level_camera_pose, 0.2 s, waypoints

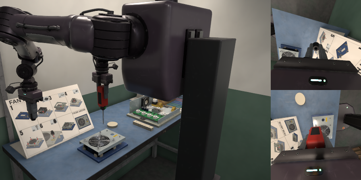R -164 350 1039, 0 100 0, 77 0 -64, 42. L -458 397 870, 0 100 0, -86 0 50, 18. Base. Camera 622, 1 29 96, 100 -3 0
R459587510500600500577500436042 L385599467500600500414500550018 B500500500

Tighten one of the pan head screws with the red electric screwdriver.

R459587510500600500577500436032 L386599468500600500414500550009 B499503500
